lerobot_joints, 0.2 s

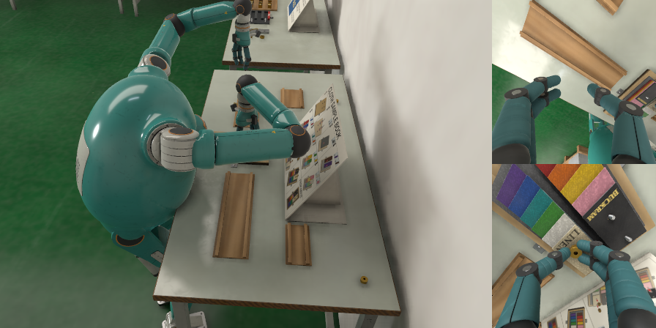R joints 101 32 -67 115 87 -97 80, 348 25 911, 1 0 -100, 91 41 0, 9, tips 0 -13 144, 12 12 146, -12 13 146. L joints 80 89 -35 102 -79 109 -46, 450 380 1042, 0 0 -100, 13 -99 0, 40, tips 0 29 145, 12 -28 146, -12 -28 146. Torso joints 431. Base. Camera -58 -1113 1813, 26 72 -64, 94 -33 1
{"right_j1.pos": 100.7, "right_j2.pos": 32.0, "right_j3.pos": -66.6, "right_j4.pos": 115.4, "right_j5.pos": 87.1, "right_j6.pos": -97.2, "right_j7.pos": 79.5, "right_grip.pos": 7, "right_thumb_x.pos": 0.0, "right_thumb_y.pos": -13.4, "right_thumb_z.pos": 144.3, "right_index_x.pos": 11.5, "right_index_y.pos": 12.3, "right_index_z.pos": 146.0, "right_middle_x.pos": -11.5, "right_middle_y.pos": 13.0, "right_middle_z.pos": 146.2, "left_j1.pos": 79.6, "left_j2.pos": 89.1, "left_j3.pos": -35.3, "left_j4.pos": 102.2, "left_j5.pos": -78.7, "left_j6.pos": 108.7, "left_j7.pos": -45.9, "left_grip.pos": 32, "left_thumb_x.pos": 0.0, "left_thumb_y.pos": 29.2, "left_thumb_z.pos": 145.5, "left_index_x.pos": 11.5, "left_index_y.pos": -27.8, "left_index_z.pos": 146.4, "left_middle_x.pos": -11.5, "left_middle_y.pos": -27.8, "left_middle_z.pos": 146.5, "t1.pos": 431.0, "forward.pos": 0.0, "left.pos": 0.0, "turn_left.pos": 0.0}

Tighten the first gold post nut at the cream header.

{"right_j1.pos": 101.5, "right_j2.pos": 31.7, "right_j3.pos": -67.0, "right_j4.pos": 115.0, "right_j5.pos": 87.7, "right_j6.pos": -96.9, "right_j7.pos": 104.7, "right_grip.pos": 0, "right_thumb_x.pos": 0.0, "right_thumb_y.pos": -5.3, "right_thumb_z.pos": 140.9, "right_index_x.pos": 11.5, "right_index_y.pos": 4.9, "right_index_z.pos": 143.6, "right_middle_x.pos": -11.5, "right_middle_y.pos": 5.8, "right_middle_z.pos": 143.3, "left_j1.pos": 79.8, "left_j2.pos": 89.3, "left_j3.pos": -35.1, "left_j4.pos": 102.2, "left_j5.pos": -78.5, "left_j6.pos": 108.8, "left_j7.pos": -45.9, "left_grip.pos": 31, "left_thumb_x.pos": 0.0, "left_thumb_y.pos": 28.7, "left_thumb_z.pos": 146.0, "left_index_x.pos": 11.5, "left_index_y.pos": -27.4, "left_index_z.pos": 146.3, "left_middle_x.pos": -11.5, "left_middle_y.pos": -28.0, "left_middle_z.pos": 146.4, "t1.pos": 429.9, "forward.pos": 0.0, "left.pos": 0.1, "turn_left.pos": 0.0}
